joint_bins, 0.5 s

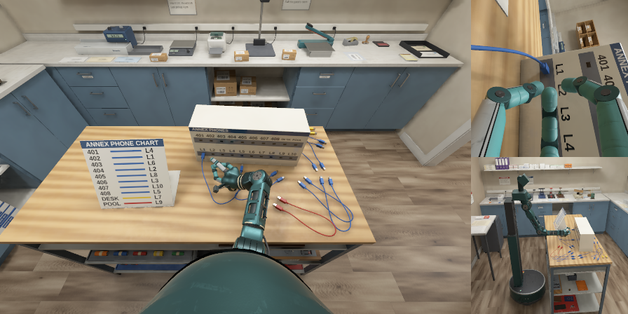R joints 14 20 75 57 -89 -33, 616 90 79, 74 67 -8, 49 -45 75, 21, tips 0 -18 152, 24 14 152, 10 -6 134. Torso joints 740. Base. Head 0 50. Camera 107 0 731, 64 0 -77, 0 -100 0

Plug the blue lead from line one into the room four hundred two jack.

124 127 177 70 96 144 37 128 128 128 128 128 128 128 128 128 128 128 128 128 128 128
